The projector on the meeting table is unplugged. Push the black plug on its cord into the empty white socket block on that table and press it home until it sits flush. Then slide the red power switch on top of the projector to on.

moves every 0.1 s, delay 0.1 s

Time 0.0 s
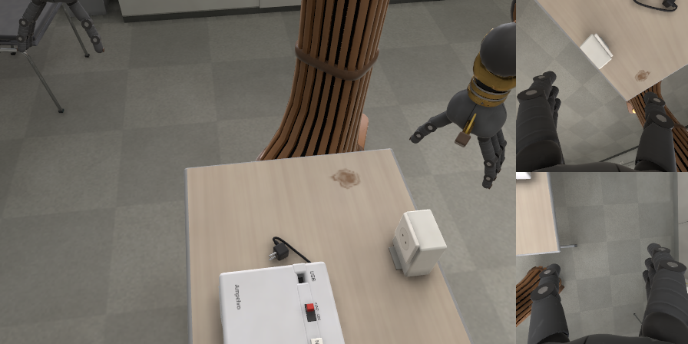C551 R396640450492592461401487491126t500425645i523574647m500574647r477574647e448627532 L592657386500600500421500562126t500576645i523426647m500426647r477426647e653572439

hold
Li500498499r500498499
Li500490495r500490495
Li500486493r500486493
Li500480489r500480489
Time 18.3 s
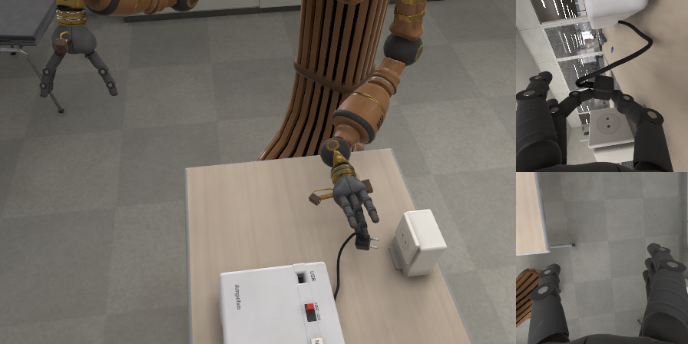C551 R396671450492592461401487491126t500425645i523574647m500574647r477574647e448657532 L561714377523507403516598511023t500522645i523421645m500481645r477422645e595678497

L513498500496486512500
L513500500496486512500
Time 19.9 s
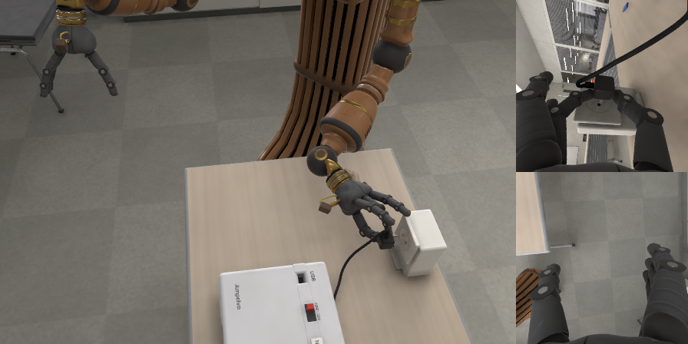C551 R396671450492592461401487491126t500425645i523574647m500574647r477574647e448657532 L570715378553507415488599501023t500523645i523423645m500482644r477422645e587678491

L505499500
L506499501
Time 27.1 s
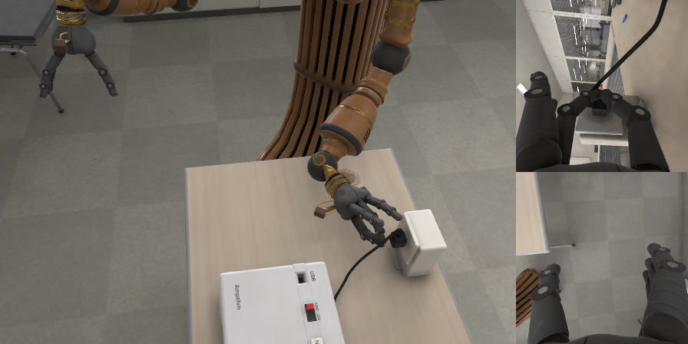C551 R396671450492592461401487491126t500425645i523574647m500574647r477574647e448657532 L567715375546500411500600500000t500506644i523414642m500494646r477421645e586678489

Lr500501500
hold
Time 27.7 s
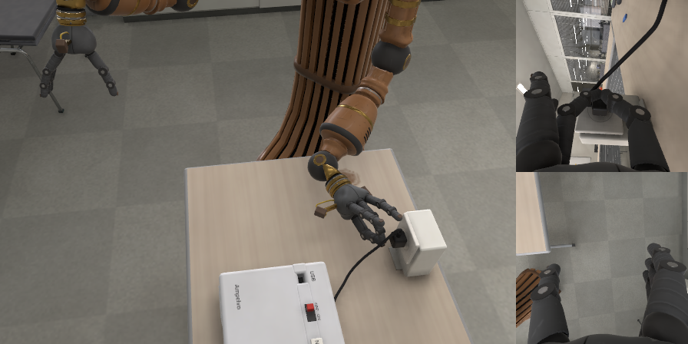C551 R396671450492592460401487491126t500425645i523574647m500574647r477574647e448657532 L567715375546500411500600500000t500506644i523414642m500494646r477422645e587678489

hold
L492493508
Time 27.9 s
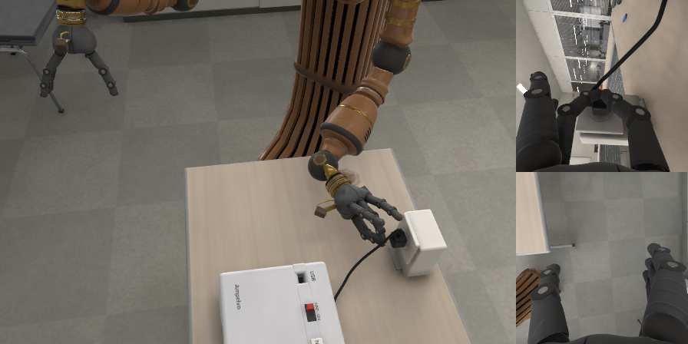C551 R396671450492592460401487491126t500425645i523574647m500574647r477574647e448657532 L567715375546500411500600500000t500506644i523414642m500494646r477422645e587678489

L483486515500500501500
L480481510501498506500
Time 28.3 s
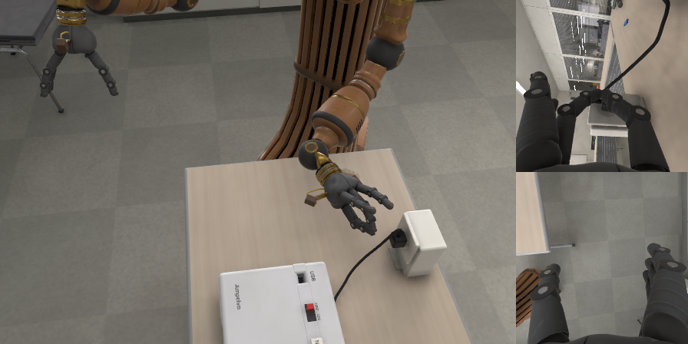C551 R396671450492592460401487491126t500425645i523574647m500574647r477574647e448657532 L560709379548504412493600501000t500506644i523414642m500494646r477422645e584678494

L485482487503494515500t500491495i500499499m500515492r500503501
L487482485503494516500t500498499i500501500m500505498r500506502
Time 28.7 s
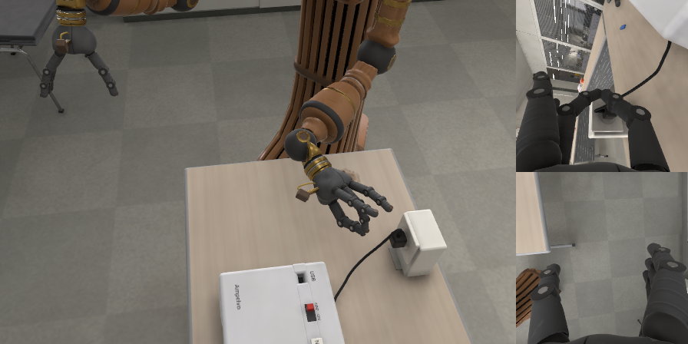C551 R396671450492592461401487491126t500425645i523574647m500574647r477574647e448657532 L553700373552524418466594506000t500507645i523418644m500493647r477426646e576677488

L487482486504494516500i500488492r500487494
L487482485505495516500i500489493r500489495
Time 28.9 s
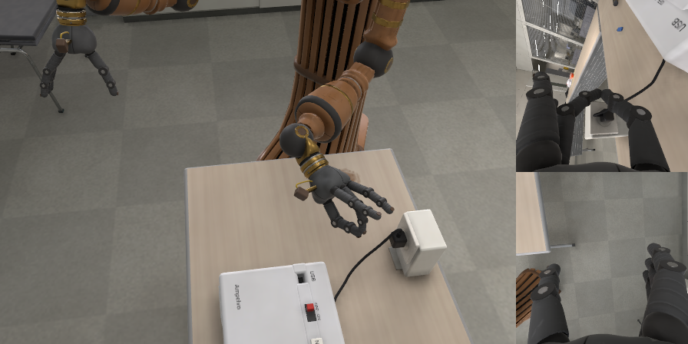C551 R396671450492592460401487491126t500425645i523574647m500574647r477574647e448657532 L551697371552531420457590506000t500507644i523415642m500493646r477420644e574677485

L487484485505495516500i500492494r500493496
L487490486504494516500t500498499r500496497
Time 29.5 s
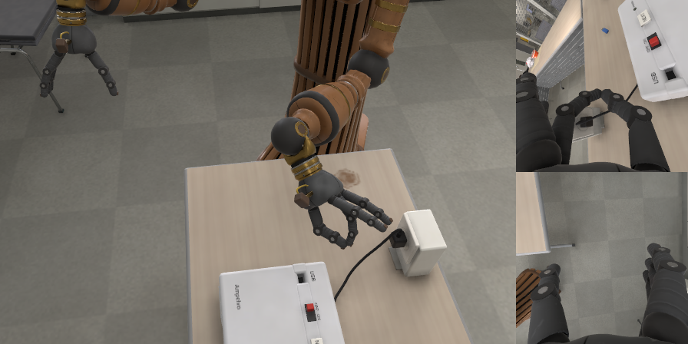C551 R396671450492592460401487491126t500425645i523574647m500574647r477574647e448657532 L542693361546557431426567506000t500507644i523405636m500493646r477410638e568672469

L488504486505495516500i500499499
L488504486505495517500i500501500
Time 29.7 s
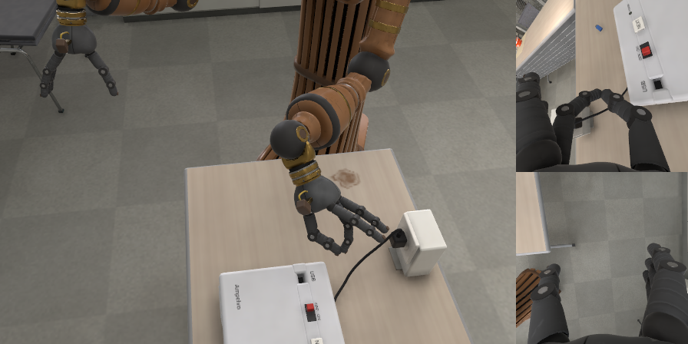C551 R396671450492592460401487491126t500425645i523574647m500574647r477574647e448657532 L539695358541564435418557505000t500507644i523408638m500493646r477409638e566670464

L488503485504494517500
L489504485504494517500
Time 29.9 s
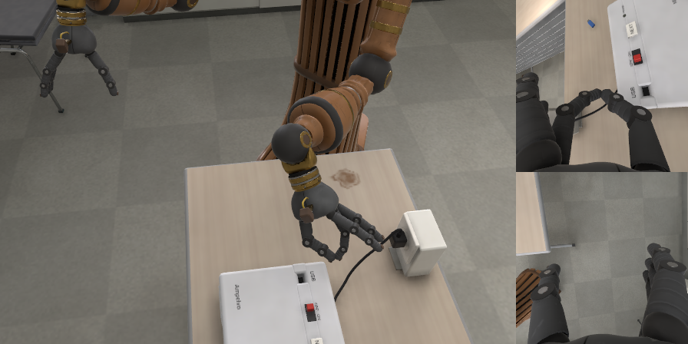C551 R396671450492592460401487491126t500425645i523574647m500574647r477574647e448657532 L535696354534573441410543502000t500507644i523409638m500493647r477410638e566667457

L488504486504495517500
L488503486504495516500
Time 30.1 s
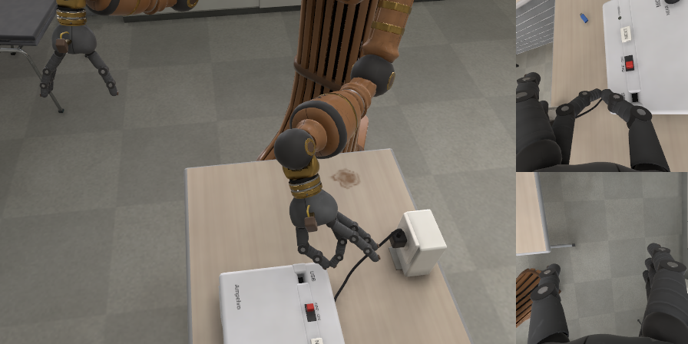C551 R396671450492592460401487491126t500425645i523574647m500574647r477574647e448657532 L533697351526579444405531499000t500507644i523409638m500493647r477410638e566664452

L488503486504495516500
L489504486504495516500
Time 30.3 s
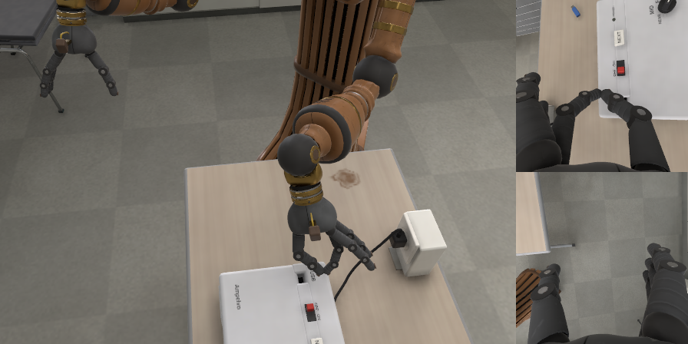C551 R396671450492592460401487491126t500425645i523574647m500574647r477574647e448657532 L530698348519583448402519496000t500507644i523409638m500493647r477410638e567662448

L490504487504495515500
L491503489503496513500
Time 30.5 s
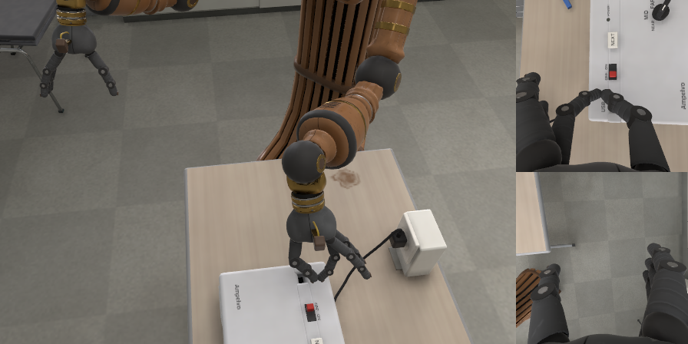C551 R396671450492592460401487491126t500425645i523574647m500574647r477574647e448657532 L528699345513586450401511493000t500507644i523409638m500493647r477410638e567660446

L493502492502497510500
L497500495501498506500
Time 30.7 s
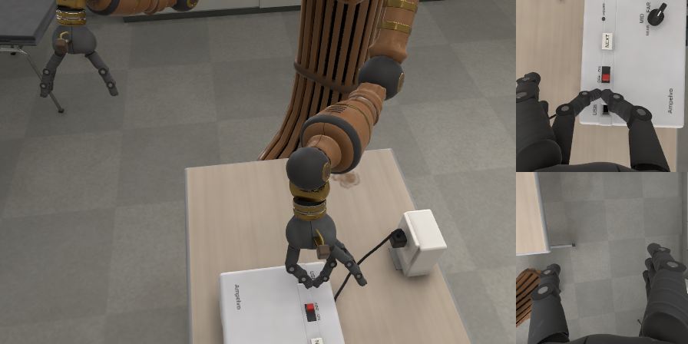C551 R396671450492592461401487491126t500425645i523574647m500574647r477574647e448657532 L525700343506588453401501489000t500507644i523409638m500493647r477410638e568658442

hold
hold
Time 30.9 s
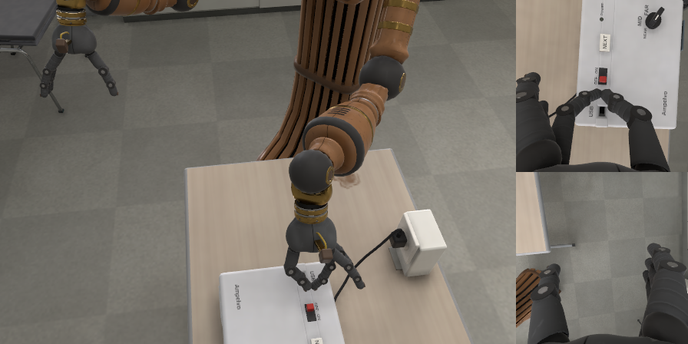C551 R396671450492592461401487491126t500425645i523574647m500574647r477574647e448657532 L525700342504588453401499488000t500507644i523409638m500493647r477410638e568657442

hold
L500503500
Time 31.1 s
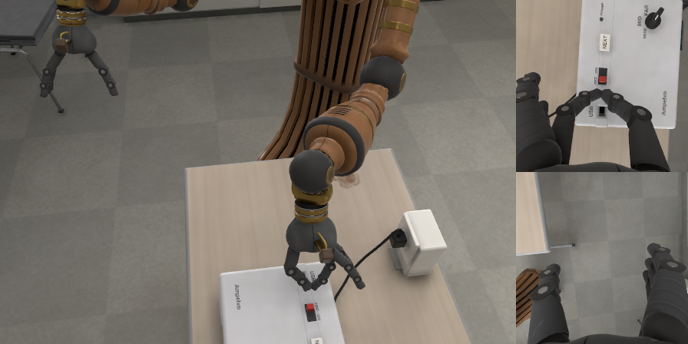C551 R396671450492592461401487491126t500425645i523574647m500574647r477574647e448657532 L525700342504588453401498489000t500507644i523409638m500493647r477410638e568657442

L500506499m500504498
L500508498
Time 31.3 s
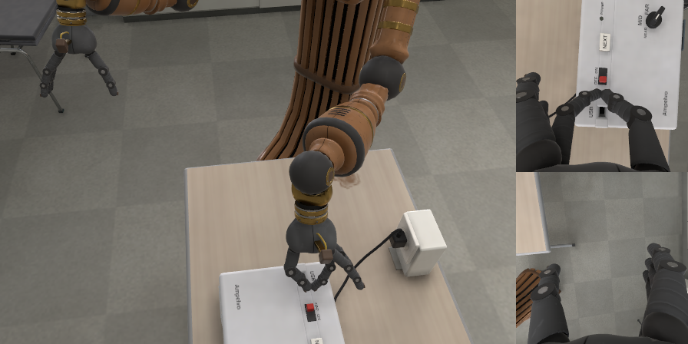C551 R396671450492592461401487491126t500425645i523574647m500574647r477574647e448657532 L525701342504588453401499489000t500507644i523409638m500493647r477410638e568657442

L500509497
L500510498
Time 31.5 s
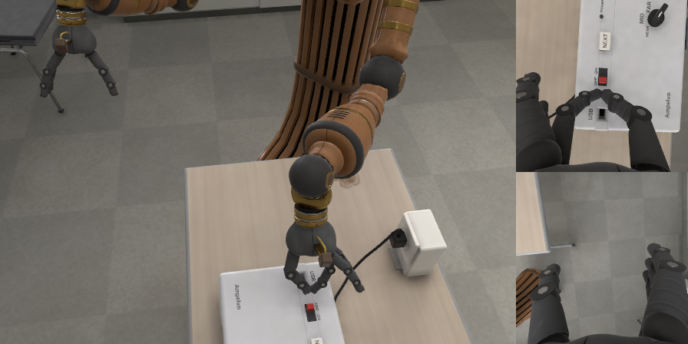C551 R396671450492592461401487491126t500425645i523574647m500574647r477574647e448657532 L525704341504588453401499489000t500507644i523409638m500493646r477410638e567657441

L499510498
L499510499
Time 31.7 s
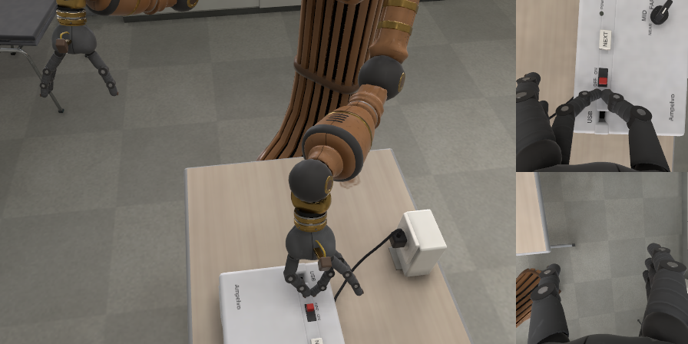C551 R396671450492592461401487491126t500425645i523574647m500574647r477574647e448657532 L525706341504588453401499489000t500507644i523409638m500493646r477410638e567657441

L500509499
L500507500
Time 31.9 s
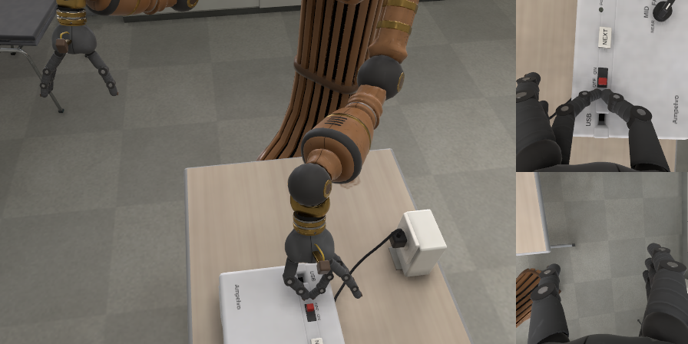C551 R396671450492592460401487491126t500425645i523574647m500574647r477574647e448657532 L525708341504588453401499489000t500507644i523409638m500493646r477410638e567657441

L500505500m500503499
L501503497t500499499
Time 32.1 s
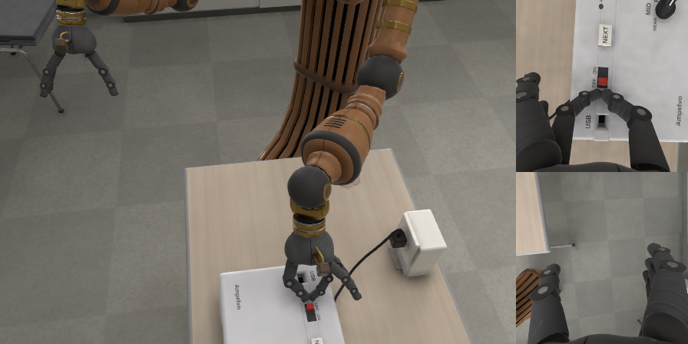C551 R396671450492592461401487491126t500425645i523574647m500574647r477574647e448657532 L525710340504588453401499489000t500507644i523409638m500493646r477410638e566657441

L501501494
L501501494t500497498i500499500m500506497r500499499
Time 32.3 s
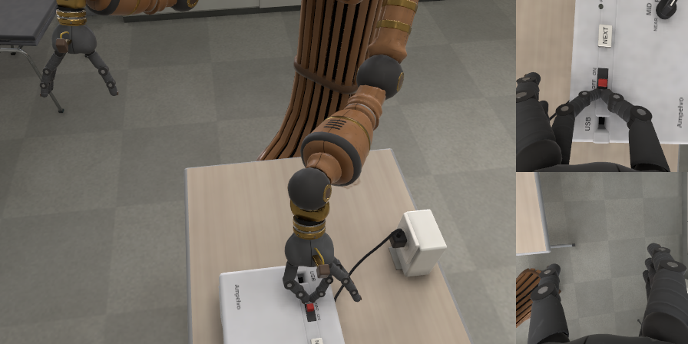C551 R396671450492592460401487491126t500425645i523574647m500574647r477574647e448657532 L525710339504588453401499489000t500507644i523409638m500493646r477410638e566656441

L501501494t500494497i500503502m500510495r500503501
L501501493t500492497i500506504m500512494r500506503
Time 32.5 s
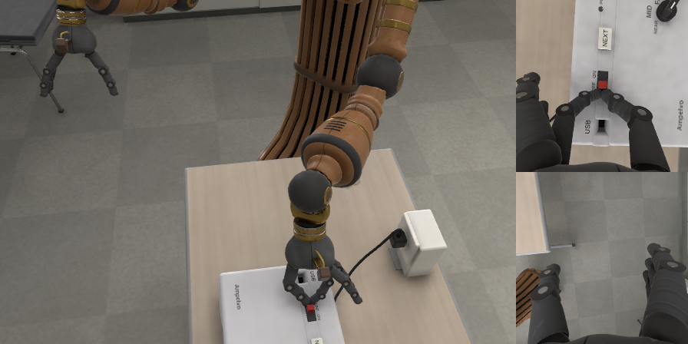C551 R396671450492591460401487491126t500425645i523574647m500574647r477574647e448657532 L525710338504588453401499489000t500507644i523409638m500493646r477410638e566655439

L501500493t500491497i500507504m500514494r500507504
L502500494t500493498i500507504m500512495
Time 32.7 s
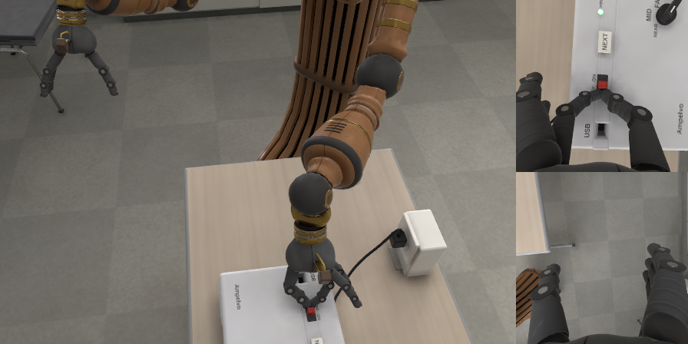C551 R396671450492592460401487491126t500425645i523574647m500574647r477574647e448657532 L525710336504588453401498489000t500506644i523413641m500494646r477414641e565654438

L501500495t500495499i500506503m500509497r500505503
Lt500494498i500506503m500511496r500505503
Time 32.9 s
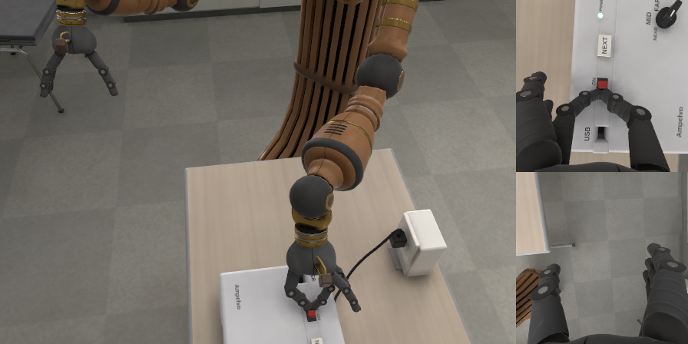C551 R396671450492592460401487491126t500425645i523574647m500574647r477574647e448657532 L525710336504588453401499489000t500506644i523417643m500493646r477417642e565653437

L501500498500500500500t500492497i500505502m500513494r500505503
L501499501t500491496m500515493
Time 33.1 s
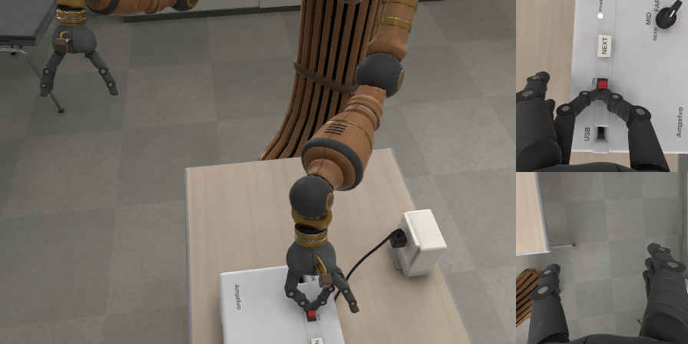C551 R396671450492591460401487491126t500425645i523574647m500574647r477574647e448657532 L525710336504588453401498489000t500506644i523420644m500494646r477420644e565653437

L500498504t500489496m500517492
L500498504t500491496m500515493r500502500
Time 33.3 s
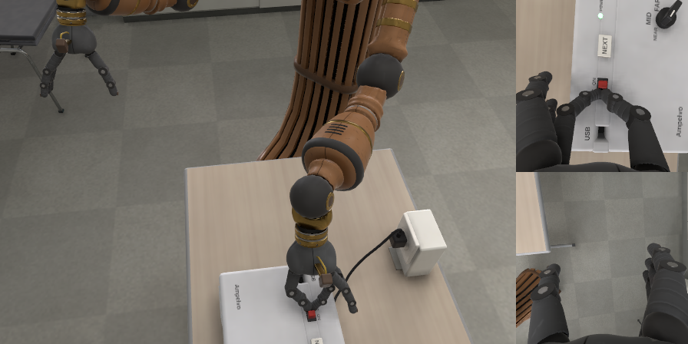C551 R396671450492592461401487491126t500425645i523574647m500574647r477574647e448657532 L525710336504588453401498489000t500506644i523422645m500494646r477421645e565653438

Lt500490496m500517492r500501500
Lt500489494m500519490
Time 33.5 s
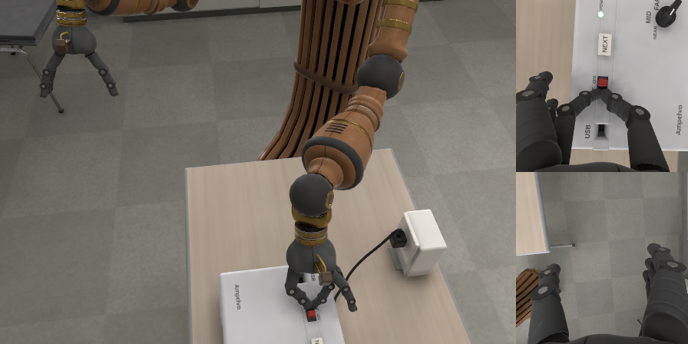C551 R396671450492592461401487491126t500425645i523574647m500574647r477574647e448657532 L525709337504588453401498489000t500506644i523422645m500493647r477423645e565654438

Lt500488494m500520490
R500500500
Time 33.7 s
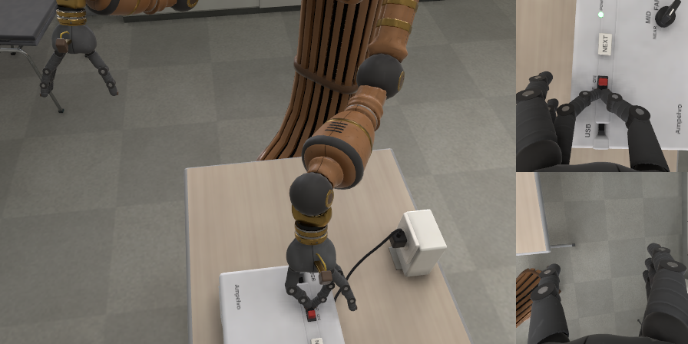C551 R396671450492592460401487491126t500425645i523574647m500574647r477574647e448657532 L525709337504588453401499489000t500505644i523422645m500493647r477422645e565654438

hold
Lt500492495i500504502m500516492r500503501
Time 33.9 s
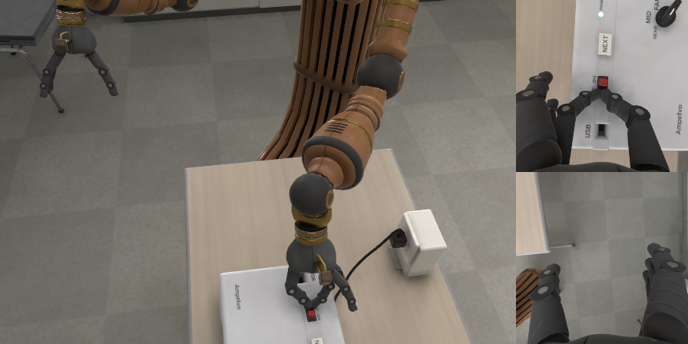C551 R396671450492592461401487491126t500425645i523574647m500574647r477574647e448657532 L525709337504588453401499489000t500505644i523422645m500493647r477422645e565654438

L499500500t500498499i500506503m500505498r500506502
Lt500499499i500498499m500504498r500498499
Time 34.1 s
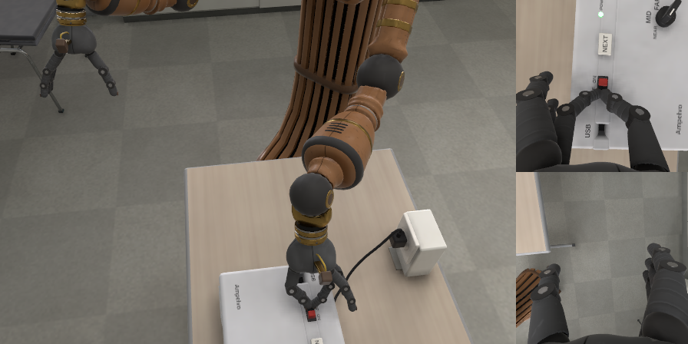C551 R396671450492592460401487491126t500425645i523574647m500574647r477574647e448657532 L525709337504588453401499489000t500506644i523423645m500493647r477424645e565654438

Lt500499499i500491496r500491496
Lt500499499i500488494m500504498r500487494
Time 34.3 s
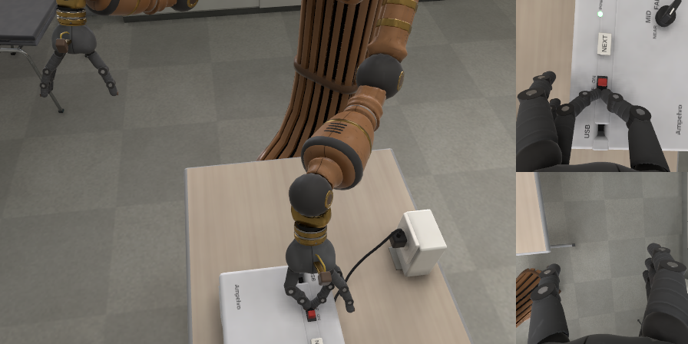C551 R396671450492592461401487491126t500425645i523574647m500574647r477574647e448657532 L525710337504588453401499489000t500507644i523424646m500493647r477424646e565654438

Li500489495r500489495
L501493500t500502500i500492496m500500499r500492496
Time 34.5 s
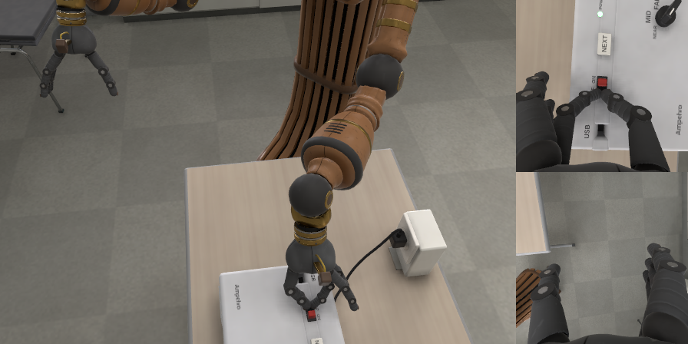C551 R396671450492592461401487491126t500425645i523574647m500574647r477574647e448657532 L525710337504588453401499489000t500507644i523416642m500493647r477416642e565654438

L501483500t500515501i500490494m500487501r500491494
L500474504t500523501i500490492m500472501r500488491
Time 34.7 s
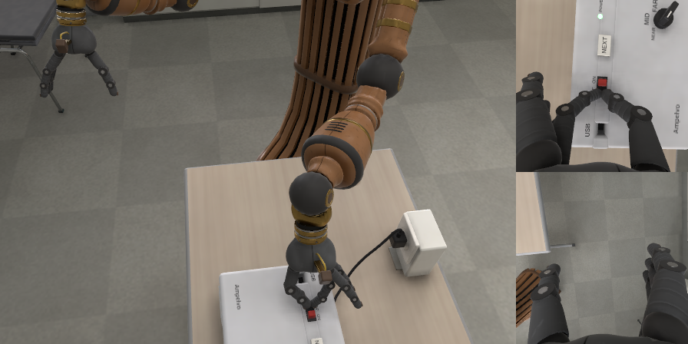C551 R396671450492592461401487491126t500425645i523574647m500574647r477574647e448657532 L525707337504588453401499489000t500508644i523411640m500492646r477411639e565654438

L499469509t500527501i500488490m500469501r500488491
L499467514t500524500i500492493r500491493
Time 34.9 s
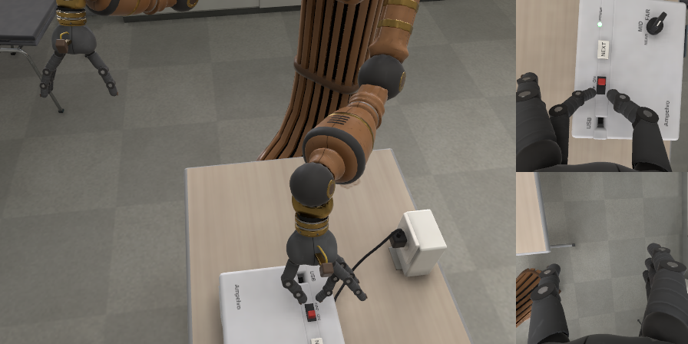C551 R396671450492592461401487491126t500425645i523574647m500574647r477574647e448657532 L525699338504588453401498489035t500525646i523403634m500472648r477402633e567655439

L499466516t500516499i500494495m500489499
L499470515
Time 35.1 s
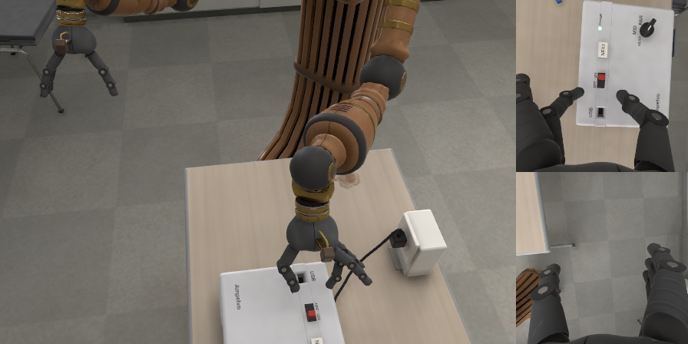C551 R396671450492592461401487491126t500425645i523574647m500574647r477574647e448657532 L525693341504588453401498489054t500534646i523399631m500463648r477398630e567656440

L499476513r500499499
L500483509
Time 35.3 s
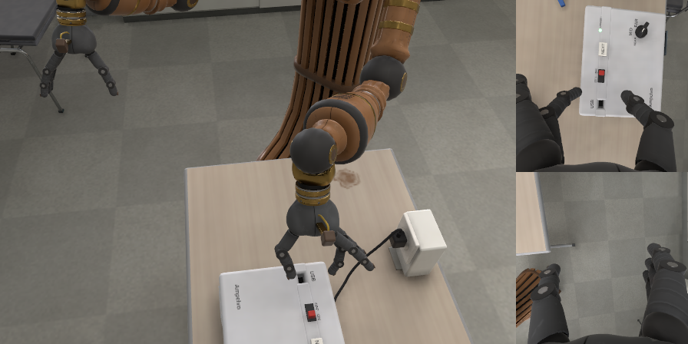C551 R396671450492592461401487491126t500425645i523574647m500574647r477574647e448657532 L524686345504588453401498489061t500540645i523397629m500461647r477399630e568657441

Lt500500501m500501500
Lt500499500
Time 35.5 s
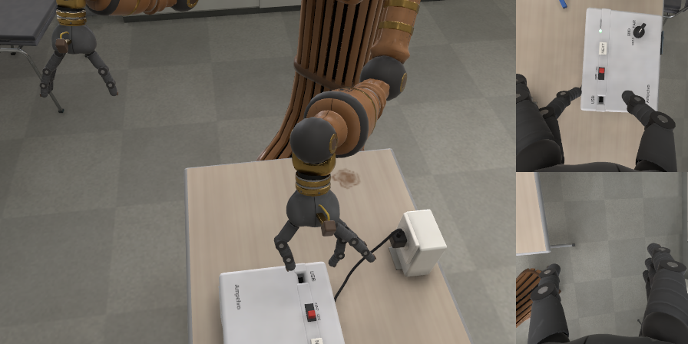C551 R396671450492592461401487491126t500425645i523574647m500574647r477574647e448657532 L524684346504588453401498489061t500540645i523397629m500461647r477399630e568657441

L500500500t500499500
hold
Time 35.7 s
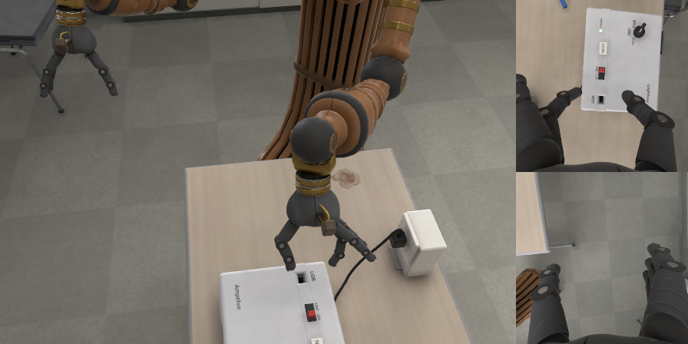C551 R396671450492592461401487491126t500425645i523574647m500574647r477574647e448657532 L524684346504588453401499489060t500540645i523397629m500462647r477399630e568657441

hold
hold
hold
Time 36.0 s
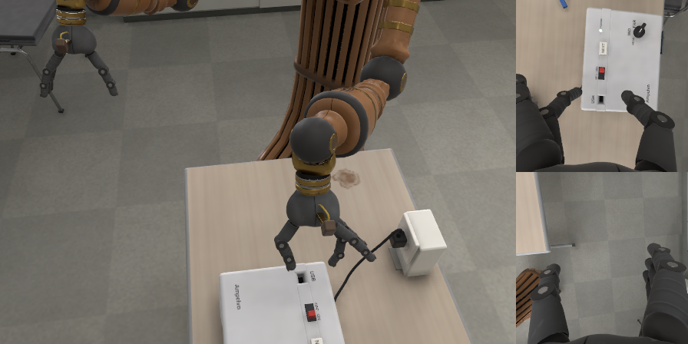C551 R396671450492592461401487491126t500425645i523574647m500574647r477574647e448657532 L524684346504588453401499489060t500539645i523397629m500462647r477399630e568657441

hold
hold
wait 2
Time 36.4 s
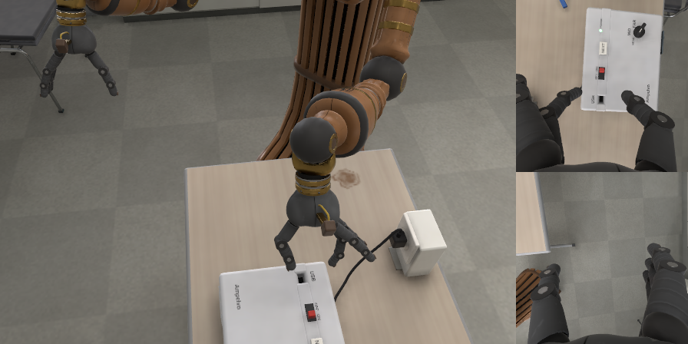C551 R396671450492592461401487491126t500425645i523574647m500574647r477574647e448657532 L524684346504588453401499489060t500539645i523397629m500462647r477399630e568657441

hold
hold
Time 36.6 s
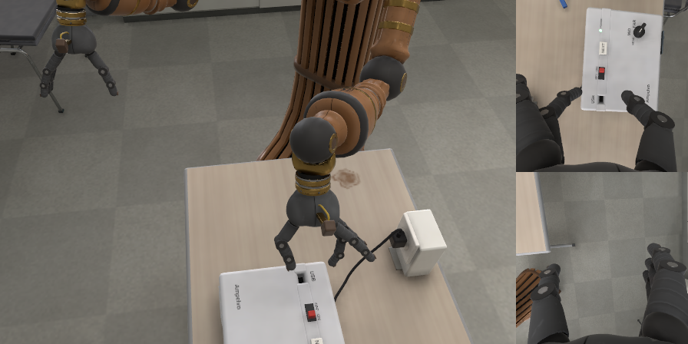C551 R396671450492592461401487491126t500425645i523574647m500574647r477574647e448657532 L524684346504588453401499489060t500539645i523397629m500462647r477399630e568657441

hold
hold
hold
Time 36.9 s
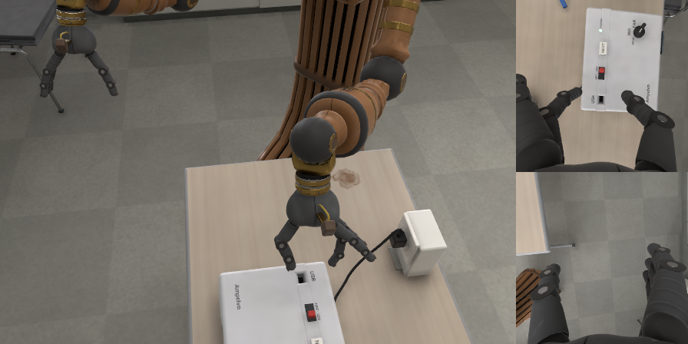C551 R396671450492592461401487491126t500425645i523574647m500574647r477574647e448657532 L524684346504588453401499489060t500539645i523397629m500462647r477399630e568657441

done
